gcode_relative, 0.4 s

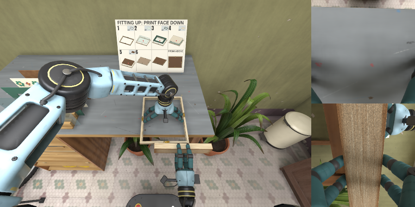R 324 -111 868, 100 -2 0, 0 -1 100, 47, tips 18 -32 131, 19 32 131, -19 32 131, -19 -31 131. L 480 -37 864, 0 1 -100, -1 100 1, 112, tips 18 87 120, 19 -91 115, -19 -91 115, -19 88 118. Base. Head 0 51. Camera 129 -1 1429, 62 0 -78, 0 -100 0

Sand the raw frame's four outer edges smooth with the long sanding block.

T1 G91 G1 X5.6 Y0.4 Z-0.4 A0.0 B-0.1 C-0.1 S32.4
T2 G91 G1 X-0.3 Y-0.4 Z-3.2
